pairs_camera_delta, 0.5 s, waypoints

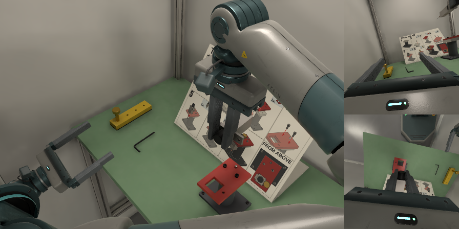R 100 48 657, -1 73 69, -69 -50 52, 25. L -221 77 922, 78 -56 26, 61 61 -51, 128. Base. Camera 788, 0 -73 -69

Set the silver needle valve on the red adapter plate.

R: position x=+1 y=+6 z=+1 rotation rx=+0.0 ry=+2.1 rz=+1.9 grip=-25 | L: position x=+1 y=+0 z=+1 rotation rx=-0.1 ry=+0.0 rz=+0.0 | base forward=+0 left=+0 turn_left=+0.0
